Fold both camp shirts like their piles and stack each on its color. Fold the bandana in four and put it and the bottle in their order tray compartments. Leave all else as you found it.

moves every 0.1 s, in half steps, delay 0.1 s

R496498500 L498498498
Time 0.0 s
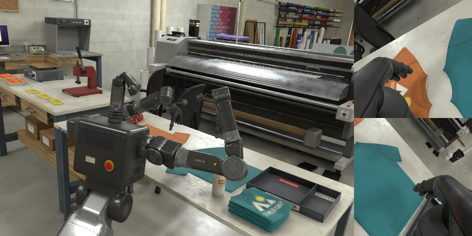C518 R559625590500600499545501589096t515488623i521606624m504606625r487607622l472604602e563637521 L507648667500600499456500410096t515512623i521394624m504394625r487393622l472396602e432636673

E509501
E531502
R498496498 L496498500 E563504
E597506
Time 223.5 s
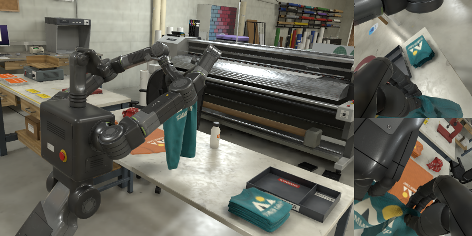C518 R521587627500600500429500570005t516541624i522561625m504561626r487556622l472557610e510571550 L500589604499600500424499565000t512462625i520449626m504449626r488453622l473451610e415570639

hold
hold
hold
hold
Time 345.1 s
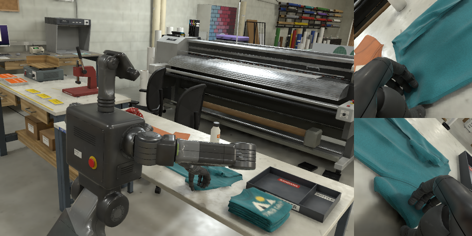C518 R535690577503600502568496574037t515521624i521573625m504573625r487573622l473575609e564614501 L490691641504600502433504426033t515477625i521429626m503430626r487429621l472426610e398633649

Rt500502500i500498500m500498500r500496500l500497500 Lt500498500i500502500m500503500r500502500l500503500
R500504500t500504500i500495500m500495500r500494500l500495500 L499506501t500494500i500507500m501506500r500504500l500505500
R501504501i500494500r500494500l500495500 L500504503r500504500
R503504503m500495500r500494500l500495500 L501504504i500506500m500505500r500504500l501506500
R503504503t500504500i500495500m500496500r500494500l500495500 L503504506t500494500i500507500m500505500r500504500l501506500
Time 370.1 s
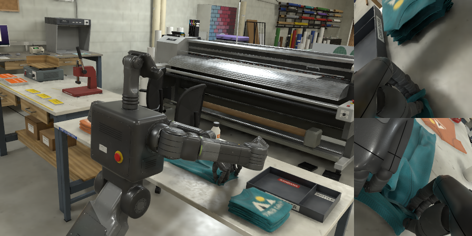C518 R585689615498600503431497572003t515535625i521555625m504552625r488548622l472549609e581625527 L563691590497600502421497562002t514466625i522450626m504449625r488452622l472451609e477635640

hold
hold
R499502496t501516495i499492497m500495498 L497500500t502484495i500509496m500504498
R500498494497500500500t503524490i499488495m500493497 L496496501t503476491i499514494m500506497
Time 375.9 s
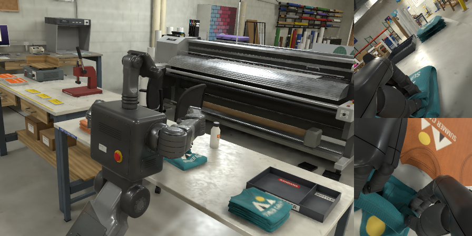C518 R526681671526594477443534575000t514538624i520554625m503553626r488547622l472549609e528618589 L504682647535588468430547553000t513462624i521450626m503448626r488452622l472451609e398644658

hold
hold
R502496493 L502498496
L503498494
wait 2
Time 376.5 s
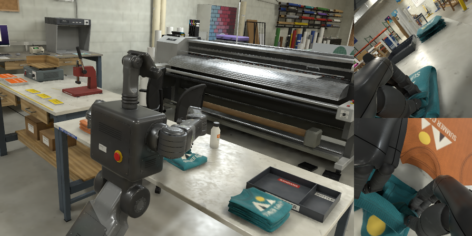C518 R526681671526594477443534575000t514538624i520554625m503553626r488547622l472549609e529617588 L504682646534588468430547553000t513462624i521450626m503448626r488452622l472451609e398644658

hold
L497498500
R499500496 L496500504
R497500497 L491500508
R496502498 L487502512
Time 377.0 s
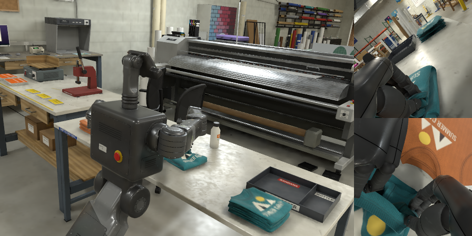C518 R526681671526594477443534575000t514538624i520554625m503553626r488547622l472549609e529618588 L503683647535588468430547553000t513462624i521450626m503448626r488452622l472451609e398644658

R496504501 L484502515499500499500
R496506501 L482502516
R496504501 L484504515
R494504500501498499500 L485506514
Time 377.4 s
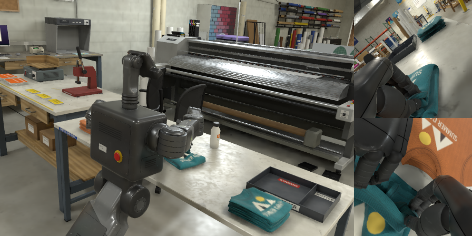C518 R525683672526594477443534575000t515538624i520554625m503553626r488547622l472549609e525619589 L500683651535588467430548553000t513462624i521450626m503448626r488452622l472451609e396644657

R496504498 L490506510
L493504507
hold
hold
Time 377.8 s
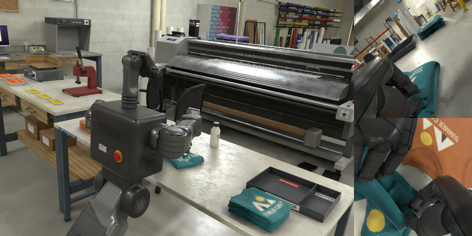C518 R525684672527594477443534575000t515538624i520554625m503553626r488547622l472549609e524619590 L499685652535588467430548553000t513462624i521450626m503448626r488452622l472451609e395644657

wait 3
R500498497501502501500t503525489i500487495m501493496r500502500l499502501 L499496499501502501500t505475489i499515493m502507495r499499499l499498501
R501498499503502503500t502510495i501498498m501502498r499509501l498508501 L499496499504504504500t503490496i500501499m501497498r499492500l498492501
R501498499505504506500t501492499i501511500m501512499r499521502l499518501e519510494 L500496497507506505500t503508500i502487500m501487500r500483500l499482501
R500498497507504507500t500485500i501515500m501513499r500516500l500520500e534512487 L500496497510508505500t504515501i503483500m500488499r500482500l500480500
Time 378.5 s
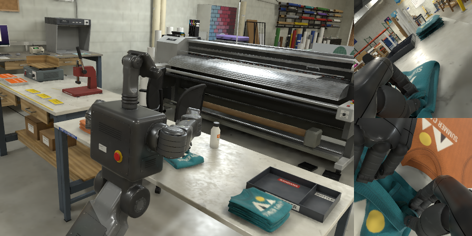C518 R525684673525594478443533576002t515539624i521556625m504556625r487553622l471554610e525620589 L498685653533589468430546555001t512461623i519446626m504444626r487446622l471446610e396643657

R497498497508504509500t500482501i500515500m500514500r501508499l501513499e543512485 L500496500511508506500t502518502i502482499m500485500r501487499l501487499
R497498497510504507500t500490501i500507500m500507501r501506499l501507499e536508486 L499496501512508508500t500510501i501491500m500492500l501493499
R496496501511504509500t500497500l501503499e529508487 L497496503512508508500t500503500i500498500m500497500l501497499
R496494504511504509500i500499500r500504500e520508489 L495494507512510508500r500499500
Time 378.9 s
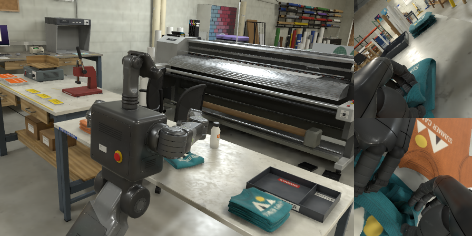C518 R524684673520596482444526579033t515523624i521571625m504570625r488568622l472571609e533621586 L498685653528592472432539562033t515477625i522429626m504429625r488430621l472428609e398641659

R494498505510504510500t500501500e513510493 L494498508512510508500t500499500
R493500507508504509500 L495498510511508506500
R493500507507502507500 L495496507508506506500
R493498504505502506500 L497498506507504505500
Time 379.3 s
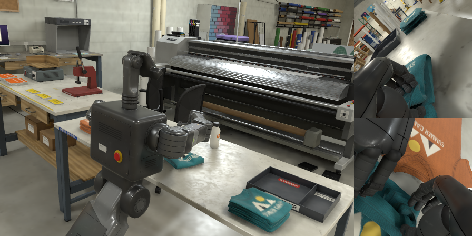C518 R523684675513598488445518581032t515523624i521570625m504570626r488571622l472573609e535623585 L497685655522595478434531568031t515476625i521430626m504430625r488430621l472427609e400640660

hold
L499498499
hold
hold
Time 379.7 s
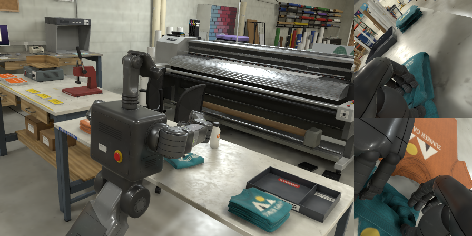C518 R522684676511599489445515582031t515524624i521570625m504570626r488571622l472573609e535623585 L496685656521596480435529570031t515476625i521430626m504430625r488430621l472427609e400640660

hold
R500498497503500503500 L500498497503500503500
R500498497506500503500 L500498500507502507500
R499500499508500506500 L500500500511504512500
R497502500508502509500 L500500503515506513500
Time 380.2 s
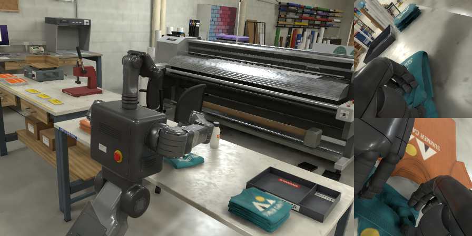C518 R522684676510599492445512582031t515524624i521570625m504570626r488571622l472573609e537624584 L496685657517597483434524572031t515476625i521430626m504430625r488430621l472427609e401639661

R496502501511502512500 L499500501518508516500e519480512
R494500503511502512500 L496500504519508518500
R496498504512502510500 L494498505518506516500
R494498505510502510500 L494498508514504515500
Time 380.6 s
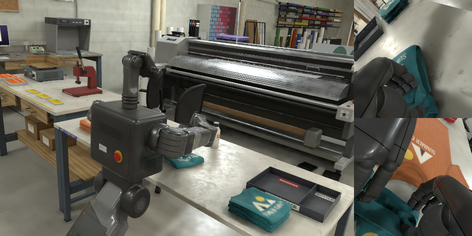C518 R521685678502600499445502584031t515524624i521570625m504570626r488571622l472573609e540627582 L495685658505600494436508576031t515476625i521430626m504430625r488430621l472427609e405635663

R494498505507500507500 L494498508510504510500
R493500507505500506500 L493500510507502507500
R490500510505502506500 L493498510505502506500
R490500510505502506500 L491498511505502506500
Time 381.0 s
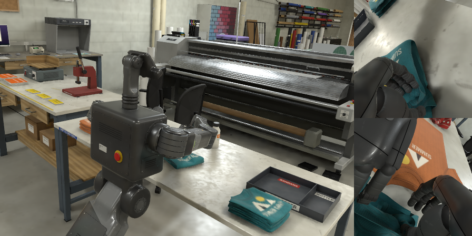C518 R520685680497600503446496584031t515524624i521570625m504570626r488571622l472573609e539629582 L493686661499600499437500578031t515476625i521430626m504430625r488430621l472427609e406634664

R488496511505502506500 L490498512505502506500
R488496511507500505500 L488500514505502506500
R487498512507500505500 L488498514505502506500
R487498512504502504500 L491498514505502506500
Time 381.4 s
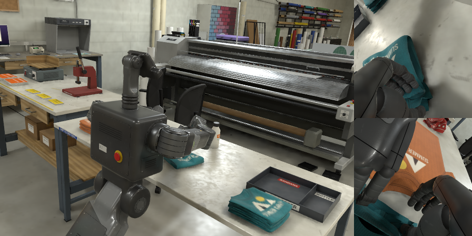C518 R517685682494600507446491584031t515524624i521570625m504570626r488571622l472573609e537630583 L491686664495600502438495579031t515476625i521430626m504430625r488430621l472427609e407633664

R490498510503502503500 L491498511504502504500
R494496505503500503500 L494498508504502504500
hold
R499498499501500501500
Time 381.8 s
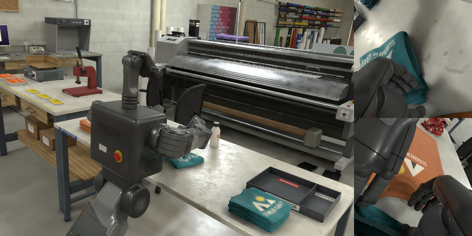C518 R516685684492599508447489584031t515524624i521570625m504570626r488571622l472573609e534630584 L489686666493600505439492579031t515476625i521430626m504430625r488430621l472427609e407632664

hold
hold
hold
R499496499 L497498500
R496496501501502501500 L496500504
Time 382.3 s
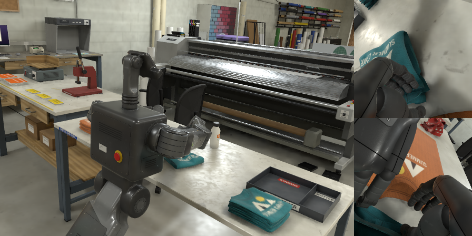C518 R516685685492599508447489584031t515524624i521570625m504570626r488571622l472573609e533630584 L489686666493600505439492579031t515476625i521430626m504430625r488430621l472427609e407632664

R490496507503502503500 L491500511
R485496511504502504500 L490500515503502500500
R485496514505502506500 L488498517
R488496514505502506500 L488498517501504501500
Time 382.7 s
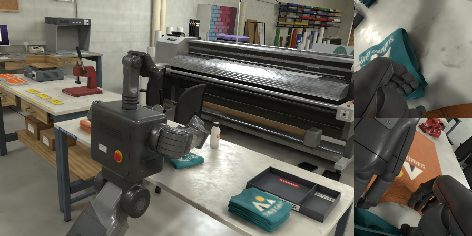C518 R513685687489599510449485585031t515524624i521570625m504570626r488571622l472573609e529630586 L488686669493600506440491580031t515476625i521430626m504430625r488430621l472427609e406632664

R488498511505502506500 L490496515
R488496508504502504500 L491494511500502500500
R488490505506500503500 L490490510501502499500
R490482504504500502500e496484504 L491486508
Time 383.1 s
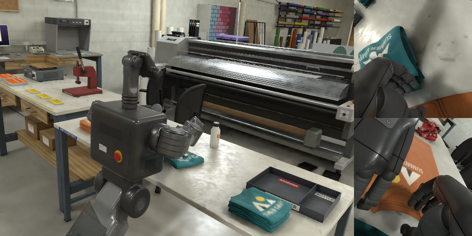C518 R511685690486598513450481585031t515524624i521570625m504570626r488571622l472573609e522628589 L486686672493600506441491581031t515476625i521430626m504430625r488430621l472427609e406632664

R491478503 L493482510499502499500
R496476501501502501500 L493478507
R494478500 L494480505499502499500
R496482498 L497484500500502500500
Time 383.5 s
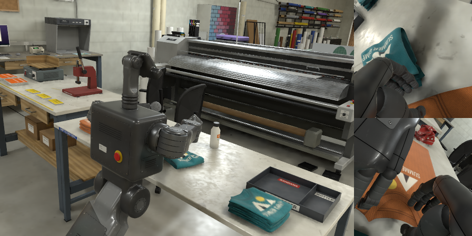C518 R510681691485598515451480585031t515524624i521570625m504570626r488571622l472573609e523626589 L484682674494600505442492581031t515476625i521430626m504430625r488430621l472427609e405631665

L501490499
hold
hold
hold
hold
